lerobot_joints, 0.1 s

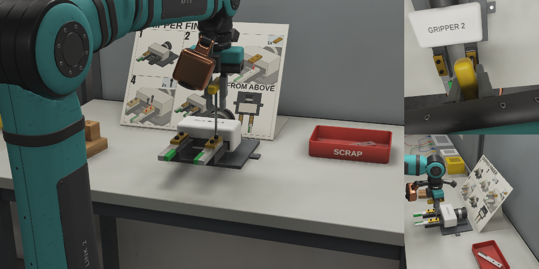R joints 11 -8 104 0 85 168, 563 -94 154, 0 0 -100, 3 -100 0, 17. Base. Camera -666 -395 536, 91 25 -34, 26 -97 -2
{"j1.pos": 10.7, "j2.pos": -8.3, "j3.pos": 103.6, "j4.pos": 0.2, "j5.pos": 84.8, "j6.pos": 167.8, "grip.pos": 16, "forward.pos": 0.0, "left.pos": 0.0, "turn_left.pos": 0.0}

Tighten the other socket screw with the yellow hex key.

{"j1.pos": 10.4, "j2.pos": -8.4, "j3.pos": 103.5, "j4.pos": -0.2, "j5.pos": 84.6, "j6.pos": 151.6, "grip.pos": 0, "forward.pos": 0.1, "left.pos": 0.0, "turn_left.pos": 0.0}
